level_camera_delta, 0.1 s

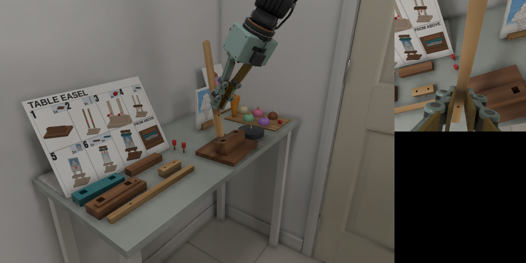R 67 264 880, -40 88 24, 81 22 54, 17. Camera 486, -1 39 92, 100 2 0

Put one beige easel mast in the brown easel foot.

R513491521511492502483
